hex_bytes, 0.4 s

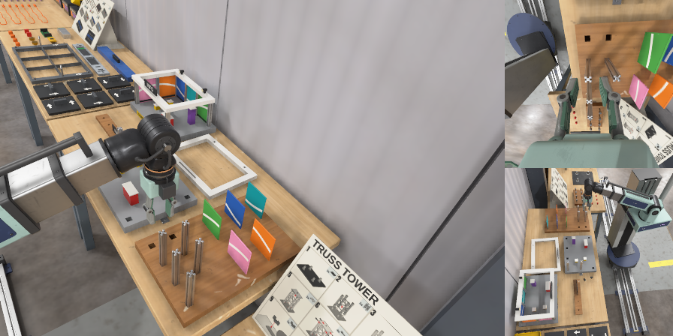R -132 621 574, 0 100 1, 79 0 62, 36. Base. Camera 805, 9 61 78, 99 -15 0

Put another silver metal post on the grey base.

7AB7F38EB8008008009EA800800800
